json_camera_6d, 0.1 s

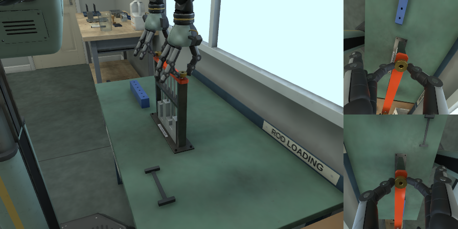R 36 -134 787, 1 87 49, -88 24 -41, 22, tips 0 -21 144, 23 84 143, 0 19 146, -23 79 145. L -54 -249 991, 1 87 49, 85 -27 45, 23, tips 0 22 144, 23 -89 140, 0 -19 146, -23 -85 142. Base. Camera 570, -1 -87 -49
{"right": {"position": [0.036, -0.134, 0.787], "rotation": [0.475, 0.432, -0.767, -0.880, 0.240, -0.410], "gripper": 0.022, "thumb": [0.000, -0.021, 0.144], "index": [0.023, 0.084, 0.143], "middle": [0.000, 0.019, 0.146], "ring": [-0.023, 0.079, 0.145]}, "left": {"position": [-0.054, -0.249, 0.991], "rotation": [-0.523, -0.417, 0.743, 0.852, -0.267, 0.450], "gripper": 0.023, "thumb": [0.000, 0.022, 0.144], "index": [0.023, -0.089, 0.140], "middle": [0.000, -0.019, 0.146], "ring": [-0.023, -0.085, 0.142]}, "base": [0.000, 0.000, 0.000]}

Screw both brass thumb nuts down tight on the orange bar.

{"right": {"position": [0.034, -0.135, 0.789], "rotation": [-0.011, 0.494, -0.869, -1.000, -0.001, 0.013], "gripper": 0.007, "thumb": [0.000, -0.002, 0.136], "index": [0.023, 0.089, 0.140], "middle": [0.000, -0.011, 0.132], "ring": [-0.023, 0.079, 0.145]}, "left": {"position": [-0.056, -0.251, 0.993], "rotation": [-0.036, -0.493, 0.869, 0.999, -0.026, 0.027], "gripper": 0.008, "thumb": [0.000, 0.006, 0.138], "index": [0.023, -0.090, 0.140], "middle": [0.000, 0.008, 0.134], "ring": [-0.023, -0.088, 0.140]}, "base": [0.000, 0.000, 0.000]}
